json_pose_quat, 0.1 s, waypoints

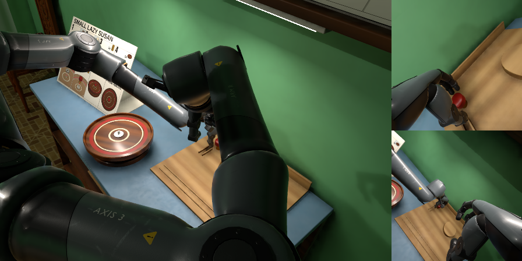R 479 -116 315, 0 0 -100, 94 34 0, 27, tips 17 17 108, 27 76 109, 6 44 75, -13 40 67. L 694 45 44, 0 0 -100, -99 12 0, 51, tips 17 -13 124, 27 -81 124, 6 -81 124, -13 -40 66. Base. Camera 126 -526 776, 47 59 -65, 80 -60 4
{"right": {"position": [0.479, -0.116, 0.315], "rotation": [0.002, -0.575, -0.818, 0.000], "gripper": 0.027, "thumb": [0.017, 0.017, 0.108], "index": [0.027, 0.076, 0.109], "middle": [0.006, 0.044, 0.075], "ring": [-0.013, 0.040, 0.067]}, "left": {"position": [0.694, 0.045, 0.044], "rotation": [0.000, 0.664, -0.748, -0.002], "gripper": 0.051, "thumb": [0.017, -0.013, 0.124], "index": [0.027, -0.081, 0.124], "middle": [0.006, -0.081, 0.124], "ring": [-0.013, -0.040, 0.066]}, "base": [0.000, 0.000, 0.000]}

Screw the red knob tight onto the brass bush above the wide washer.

{"right": {"rotation": [0.003, -0.575, -0.818, 0.002], "gripper": 0.028, "thumb": [0.017, 0.016, 0.108], "index": [0.027, 0.077, 0.109], "middle": [0.006, 0.044, 0.073], "ring": [-0.013, 0.040, 0.066]}, "left": {"position": [0.695, 0.046, 0.044], "rotation": [0.001, 0.664, -0.748, 0.000], "gripper": 0.047, "thumb": [0.017, -0.016, 0.124], "index": [0.027, -0.078, 0.124], "middle": [0.006, -0.078, 0.124], "ring": [-0.013, -0.041, 0.066]}}
